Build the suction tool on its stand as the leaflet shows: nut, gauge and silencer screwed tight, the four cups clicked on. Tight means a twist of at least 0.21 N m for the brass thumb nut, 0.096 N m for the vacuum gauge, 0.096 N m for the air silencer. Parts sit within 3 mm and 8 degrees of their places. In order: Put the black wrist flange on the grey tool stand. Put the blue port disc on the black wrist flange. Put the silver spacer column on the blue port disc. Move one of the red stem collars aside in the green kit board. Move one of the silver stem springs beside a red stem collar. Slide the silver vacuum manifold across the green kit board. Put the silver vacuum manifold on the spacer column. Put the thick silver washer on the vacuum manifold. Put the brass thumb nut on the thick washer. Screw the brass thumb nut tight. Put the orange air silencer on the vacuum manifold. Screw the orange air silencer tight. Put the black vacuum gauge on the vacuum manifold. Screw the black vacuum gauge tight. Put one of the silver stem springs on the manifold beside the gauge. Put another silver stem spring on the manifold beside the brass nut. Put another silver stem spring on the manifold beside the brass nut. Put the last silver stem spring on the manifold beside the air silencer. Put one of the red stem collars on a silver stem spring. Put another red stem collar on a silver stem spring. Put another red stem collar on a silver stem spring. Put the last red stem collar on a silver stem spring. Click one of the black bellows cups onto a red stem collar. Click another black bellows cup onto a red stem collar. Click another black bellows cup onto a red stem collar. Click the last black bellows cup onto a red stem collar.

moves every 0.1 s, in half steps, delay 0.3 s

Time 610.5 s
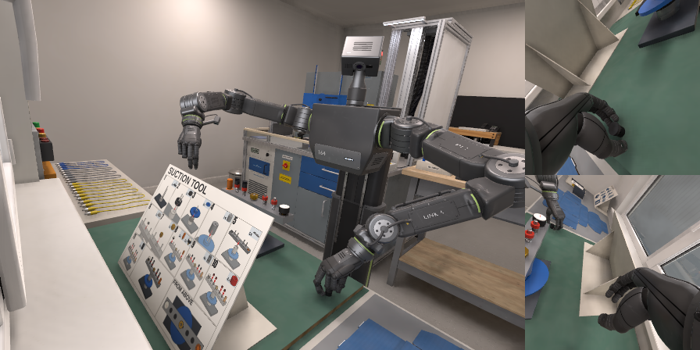C516 R449552457501600501513501401026t513520605i520559606m505559605r492534555l482532550e469504550 L550611396500600500599500516030t513482605i520439605m506439605r492466555l482467550e639531394

Lm500505500
Lt500494500i500505500m500505500
Lt500495500i500505500m500505500
Lt500494500i500505500m500505500
Lt500495500i500505500m500505500
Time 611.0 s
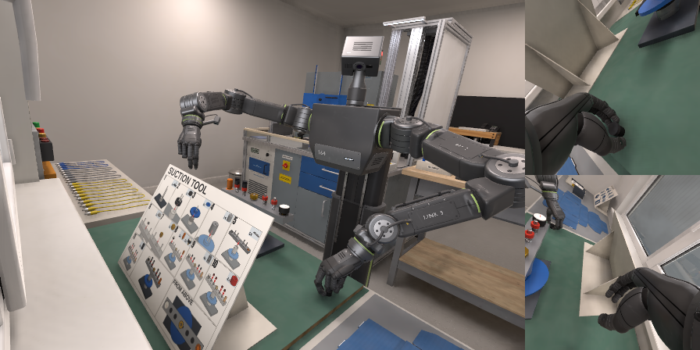C516 R449552457501600501513501401026t513520605i520559606m505559605r492534555l482532550e469504550 L550611396500600500599500516021t513477605i520443605m505443605r492466555l482467550e639531394

Lt500498499i500501500m500501500
Lt500493498i499503499m500502499r500500499
Lt501489496i499504498m499504498r500500497l501500498
hold
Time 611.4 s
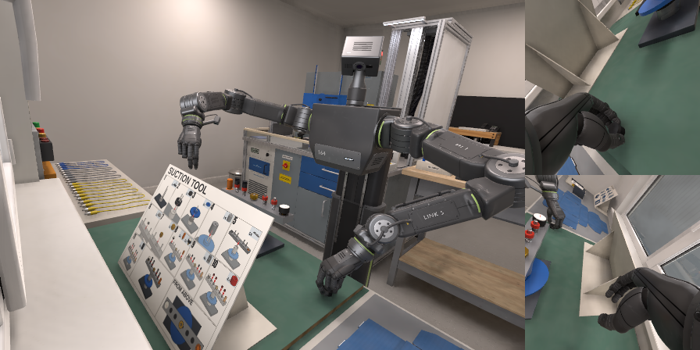C516 R449552457501600501513501401026t513520605i520559606m505559605r492534555l482532550e469504550 L550611396500600500599500516012t513473605i520447606m506448606r492466555l482467550e639531394

Li499506499m500505498
Li499506498r500500498l501500498
Lr500500498
Li499506498r500500498l500500498
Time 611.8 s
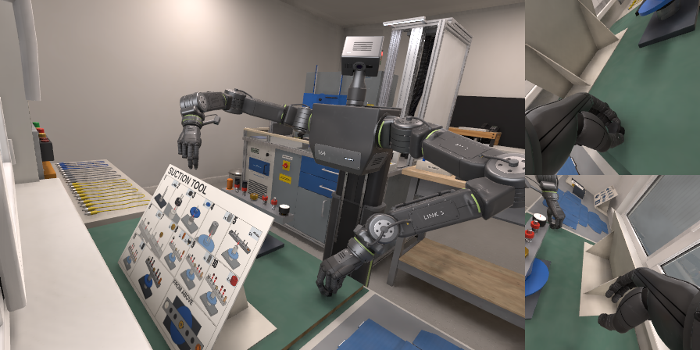C516 R449552457501600501513501401026t513520605i520559606m505559605r492534555l482532550e469504550 L550611396500600500599500516011t513471605i520447605m505448605r492466553l482467548e639531394

hold
Lr500500498l500500498
L501492502
L501482502
